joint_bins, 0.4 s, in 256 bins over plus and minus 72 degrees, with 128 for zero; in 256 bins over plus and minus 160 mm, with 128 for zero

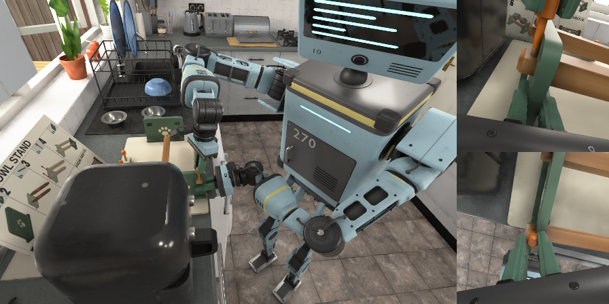R joints 119 47 -104 118 -89 80 75, 429 -200 154, 16 0 -99, -9 -100 -2, 15. L joints 65 -5 -97 92 -24 -70 -93, 432 -211 54, 85 -48 -21, -49 -87 -1, 14. Torso joints 501. Base. Camera 724 281 708, -50 -57 -65, -78 62 5

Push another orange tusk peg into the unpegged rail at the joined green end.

126 128 127 128 126 127 129 0 128 128 128 128 128 128 128 1 128 128 128 128
